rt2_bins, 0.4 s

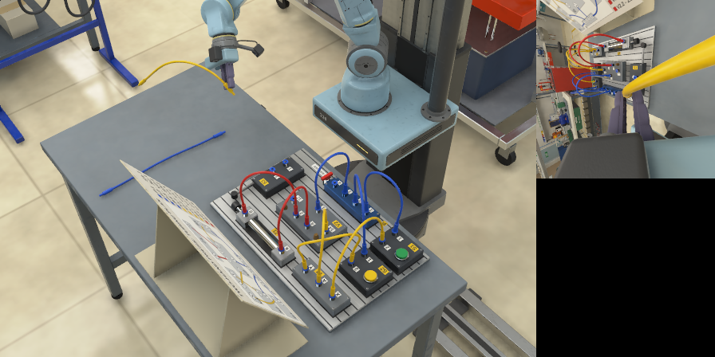R 512 -32 256, 38 67 -64, 21 -73 -65, 9. Base. Camera 1201 1160 1398, -37 -56 -74, -80 60 -5

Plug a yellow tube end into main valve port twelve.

0 130 183 114 96 94 151 253 128 128 128
